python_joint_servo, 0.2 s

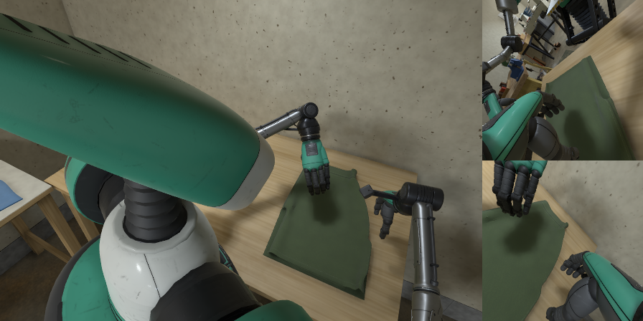R joints 58 18 -48 76 50 -71 -4, 598 -29 105, -5 -4 -100, 74 67 -6, 70, tips 15 4 125, 21 90 126, 4 89 125, -13 90 122, -27 92 108. L joints 57 23 -26 58 76 -108 -115, 554 195 107, 19 -16 -97, 62 78 0, 71, tips 15 -4 125, 21 -89 125, 4 -90 126, -12 -90 122, -28 -91 109. Torso joints 278. Base. Camera -8 -263 762, 42 65 -63, 84 -55 -1
right.servo_j([1.014, 0.307, -0.830, 1.322, 0.866, -1.238, -0.061])
right.gripper.move(0.070)
right.move_thumb(0.015, 0.004, 0.125)
right.move_index(0.021, 0.090, 0.126)
right.move_middle(0.004, 0.089, 0.125)
right.move_ring(-0.013, 0.090, 0.122)
right.move_little(-0.027, 0.092, 0.108)
left.servo_j([1.001, 0.405, -0.447, 1.010, 1.319, -1.879, -2.000])
left.gripper.move(0.071)
left.move_thumb(0.015, -0.004, 0.125)
left.move_index(0.021, -0.089, 0.125)
left.move_middle(0.004, -0.090, 0.126)
left.move_ring(-0.012, -0.090, 0.122)
left.move_little(-0.028, -0.091, 0.109)
torso.move(0.278)
base.move(0.000, 0.000, 0.000)

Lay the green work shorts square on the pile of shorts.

right.servo_j([0.993, 0.284, -0.850, 1.333, 0.785, -1.207, 0.045])
right.gripper.move(0.071)
right.move_index(0.021, 0.089, 0.126)
right.move_ring(-0.012, 0.090, 0.122)
right.move_little(-0.028, 0.092, 0.109)
left.servo_j([1.007, 0.454, -0.547, 1.028, 1.404, -1.903, -2.070])
left.move_index(0.021, -0.090, 0.125)
left.move_little(-0.028, -0.092, 0.109)
